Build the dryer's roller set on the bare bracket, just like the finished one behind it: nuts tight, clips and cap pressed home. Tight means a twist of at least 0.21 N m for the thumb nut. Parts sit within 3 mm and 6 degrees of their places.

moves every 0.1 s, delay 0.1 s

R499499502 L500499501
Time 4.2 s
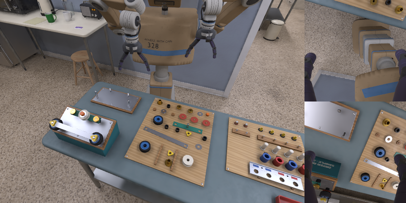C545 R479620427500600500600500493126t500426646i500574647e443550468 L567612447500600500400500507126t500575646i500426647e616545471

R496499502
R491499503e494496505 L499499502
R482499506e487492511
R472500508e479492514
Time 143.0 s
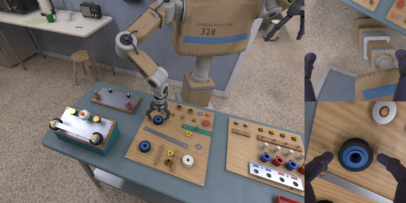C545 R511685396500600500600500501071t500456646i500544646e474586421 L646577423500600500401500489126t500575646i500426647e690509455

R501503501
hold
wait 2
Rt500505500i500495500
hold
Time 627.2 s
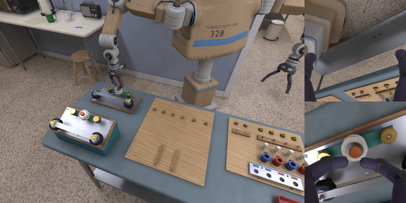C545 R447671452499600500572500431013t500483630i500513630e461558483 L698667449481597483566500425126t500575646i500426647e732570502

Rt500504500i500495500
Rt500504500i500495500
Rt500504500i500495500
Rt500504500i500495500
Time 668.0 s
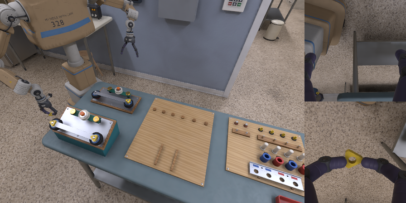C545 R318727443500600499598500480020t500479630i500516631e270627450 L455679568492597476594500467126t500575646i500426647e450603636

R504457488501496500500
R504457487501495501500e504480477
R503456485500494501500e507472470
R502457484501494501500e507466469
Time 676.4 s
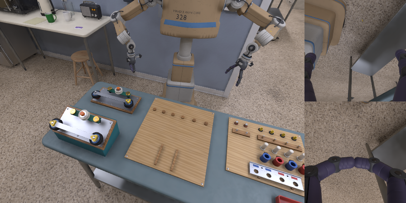C545 R469700531499600499542499409000t500492630i500504631e446611574 L652678481475597495518500402126t500575646i500426647e708603518

B518550497
B519555497
B521559497
B522562497
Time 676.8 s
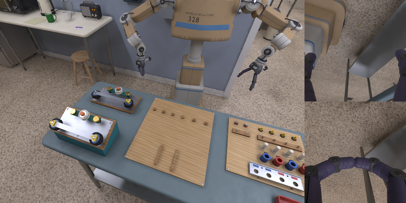C545 R488700521499600499541499409000t500492630i500504631e468611563 L670678470475597495517500402126t500575646i500426647e730603505

B523563497
B524566496
B524566496
B524567496
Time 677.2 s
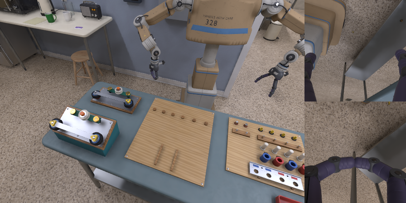C545 R517700505499600499540500408000t500492630i500504631e494611550 L699679452475597496516500401126t500575646i500426647e756603488

B524568496
B523566497
B523564497
B522560496
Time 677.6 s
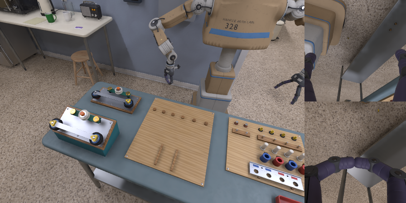C545 R544699491499600499539500408000t500492630i500504631e521611535 L725679435474597496515500401126t500575646i500426647e782603472

B521559496
B519555497
B518550498
B517547498
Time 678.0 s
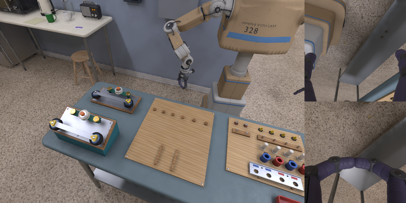C545 R566700479499600499538500408000t500492630i500504631e544611523 L746679421475597496514500401126t500575646i500426647e804603457

B514541497
B513535498
B510528499
B508523499
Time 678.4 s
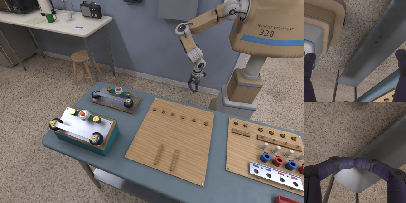C545 R580699470499600499538500407000t500492630i500504631e558611516 L760679412474597497513500401126t500575646i500426647e818603447

B506516499
B503509499
hold
hold
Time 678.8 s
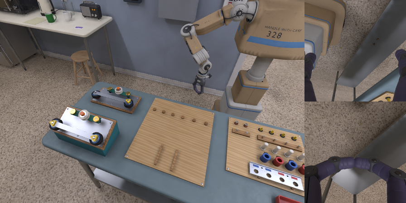C545 R584699468499600499537500407000t500492630i500504631e562611513 L764679409474597497513500401126t500575646i500426647e822603444

hold
hold
hold
R501500501 L500500501
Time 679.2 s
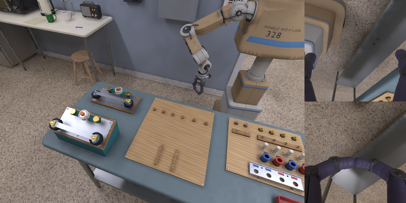C545 R584700468499600499537500407000t500492630i500504631e562611513 L764679410475597497513500401126t500575646i500426647e822603444

R500502501e500504499 L500502501e499504499
R500506501e500507499 L500506501e500508499
R500509501e500510499 L501509501e500511499
R500512501e500513499 L501512501e500514500
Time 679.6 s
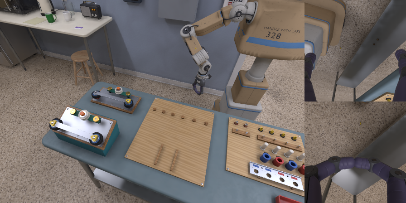C545 R584703468499600499537500407000t500492630i500504631e562614513 L764682410475597497513500401126t500575646i500426647e822606445

R500515501e500517499 L500515501e500517499
R500518501e500519499 L500517501e499520499
R500521502e500521499 L500521501e499522500
R500523501e501522500 L500523501e499522500
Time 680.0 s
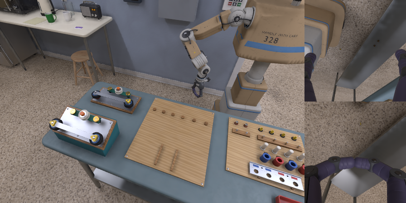C545 R584710468499600499537500407000t500492630i500504631e562622513 L764689410475597497513500401126t500575646i500426647e822615445

R500523501e501522499 L500523501e499522500
R500521501e501521499 L500521501e499521500
R500517501e500519499 L500517501e500519499
R501518501e500520499 L501518501e500520499
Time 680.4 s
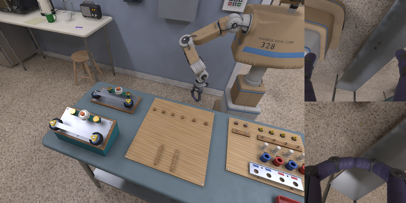C545 R584721469499600499537500407000t500492630i500504631e562631513 L764700410475597497513500401126t500575646i500426647e822624445

R501519501e500521499 L501520501e500521499
R500519501e500521499 L500520501e500521499
R500520501e500521499 L500519501e499521499
R500519501e500520499 L500518501e500521499
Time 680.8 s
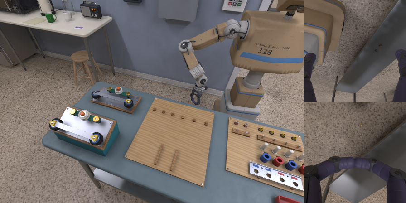C545 R584729469499600499537500407000t500492630i500504631e562641513 L764708410475597497513500401126t500575646i500426647e822633445

R500519501e500520499 L500519501e500521499
R500519501e500521498 L500519501e500521499
R500519501e500521498 L501519501e500521499
R500520501e500522498 L501521501e499522499
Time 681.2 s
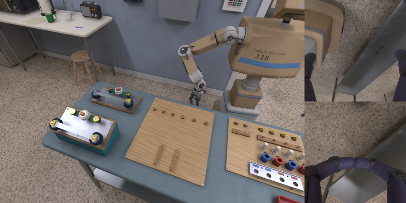C545 R584738469499600499537500407000t500492630i500504631e562650513 L764717410475597497513500401126t500575646i500426647e822642444

R501521501e500522499 L500522501e499522499
R501521501e500522498 L500520501e499522499
R500519501500500500500e500521498 L500518501e500521498
R500520500e500521498 L500520501e499521498
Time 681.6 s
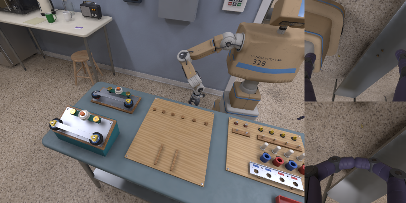C545 R584749469499600499537500407000t500492630i500504631e562659513 L764728410475597497513500401126t500575646i500426647e822652444

R500521501e500521499 L500521501e499522499
R500518501e500520499 L500518501e500520499
R500518501e499520499 L500518501e500520498
R500520501e499521498 L500520501e499521498
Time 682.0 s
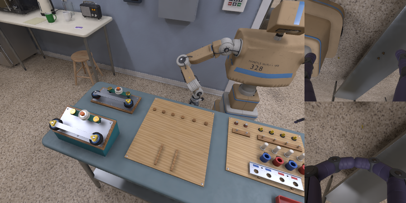C545 R584758469499600499538500407000t500492630i500504631e561667513 L764737410475597496513500401126t500575646i500426647e822660444

R500522501e500522498 L501522501e499523499
R500520501e500521498 L501520501e500522499
R500519501e499520499 L500519501e500521498
R500520501e499521498 L500520501e499522498
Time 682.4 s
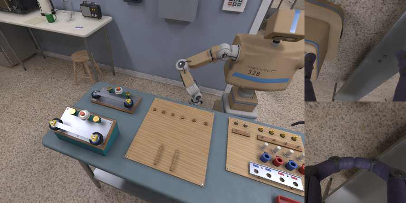C545 R584766469499600499537500407000t500492630i500504631e561677512 L764745410475597497513500401126t500575646i500426647e823670444

R500520501e500522498 L500520500e500522498
R500521501e500522498 L501521500e500522498
R500522501e500522498 L501522501e500522498
R500522500e500522498 L500522501e500523498
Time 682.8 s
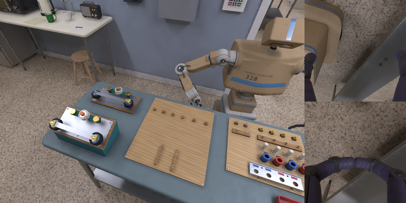C545 R584778469499600500538500407000t500492630i500504631e560686512 L764757410475597497513500401126t500575646i500426647e823679443

R500520500e500521498 L500520501500500500500e499522498
R500519500e499520498 L500519501e500521498
R501520501e499521498 L500520501e500521498
R501520501e499521498 L500521501e500521498
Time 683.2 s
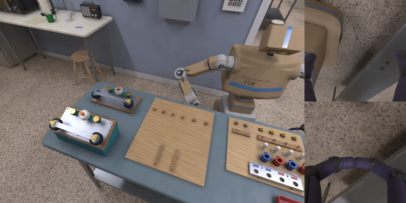C545 R584787469499600499537500407000t500492630i500504631e560695511 L764766410475597497513500401126t500575646i500426647e823689443

R500519501e499520498 L500520500e500521498
R500518500e499519498 L500518500e500520498
R500518500e499519498 L501517501e501519498
R499514500e497517498 L501514501e501518498
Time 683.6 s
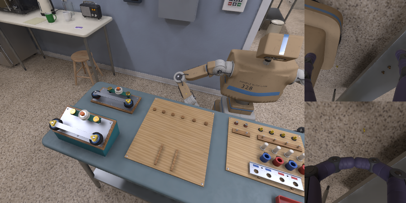C545 R584796469499600499537500407000t500492630i500504631e559703511 L764775410475597497513500401126t500575646i500426647e824697442

R500510501e498512498 L500510500e501514498
R501508501e499509498 L500507500e500510498
R500505500 L500504501
L500502501
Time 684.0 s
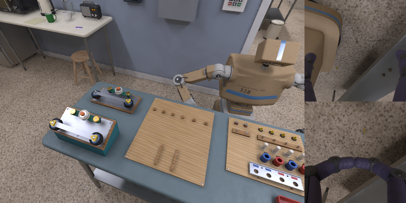C545 R584799469499600499537500407000t500492630i500504631e559707510 L764778410475597497513500401126t500575646i500426647e824701442

hold
hold
hold
R500500501 L500501501
R500504501e499506499 L500504501e500507499
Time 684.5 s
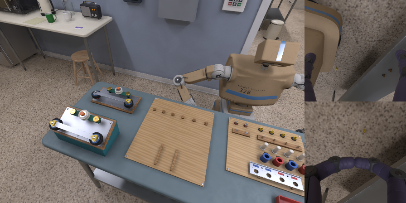C545 R584800469499600499537500407000t500492630i500504631e559707510 L764779410475597497513500401126t500575646i500426647e824702442

R500510501e499511499 L500509501e500512499
R500514501e499515498 L500514501e500516499
R500518501e499518498 L501519501e500519499
R500523501500500500500e500521498 L501523501e500522499
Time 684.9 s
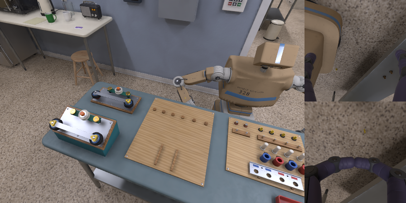C545 R584806469499600500537500407000t500492630i500504631e558713510 L764785410475597497513500401126t500575646i500426647e824708441

R500526502e501523498 L500526501500500500500e499523498
R500521501500500500500e500521498 L500522500e500521498
R501521501e499521498 L500521501500500500500e500521498
R500521501e499520498 L500520501e500520498
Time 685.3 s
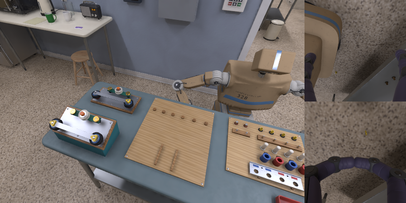C545 R584816469499600500537500407000t500492630i500504631e558722509 L764795410475597497513501401126t500575646i500426647e824718441

R500518501e498518498 L501518501e501519498
R500518501e498518497 L501518501e501519498
R501520501e498520497 L500521501e500521497
R500522500e499522497 L500523500e500522497
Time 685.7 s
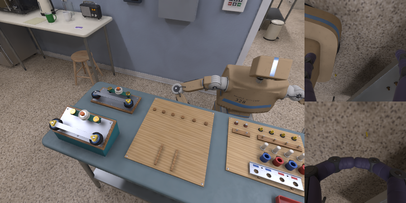C545 R584825469499600500537500407000t500492630i500504631e557731509 L764804410475597497513501401126t500575646i500426647e825726440

R500522500500500500500e499521497 L500522500e500521497
R500522501e499520497 L500521501e500521498
R500518501e498517497 L500518501e501518498
R500518501e498518497 L500518501e501518497
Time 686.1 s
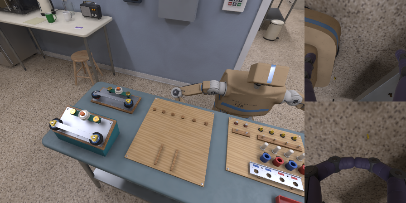C545 R584835469499600500537501407000t500492630i500504631e556739507 L764814410475597497513501401126t500575646i500426647e825735439

R500519500e498519497 L500519500e500519497
R500521500e499520497 L500521501e500520497
R500519500e498518497 L501520500e500519498
R500518500e498516497 L501518500e501518497
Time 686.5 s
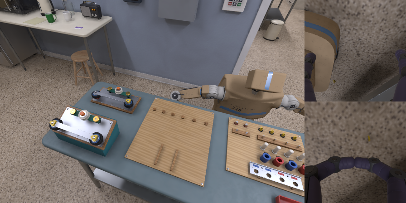C545 R584845469499600500537501407000t500492630i500504631e555747506 L764824410475597497513501401126t500575646i500426647e826743438

R500519500e498517497 L500518500e501518497
R500519500e498517497 L500518500e501518497
R500514499499500500500e497513496 L500514500e501514497
R500509499e496508496 L500509499e502510496
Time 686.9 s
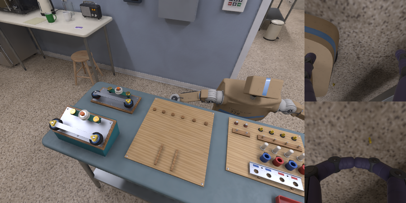C545 R584853469499600500537501407000t500492630i500504631e554753505 L764832410475597497513501401126t500575646i500426647e826749437

R500505499499500500500 L500504499499500500500
hold
hold
R500500501
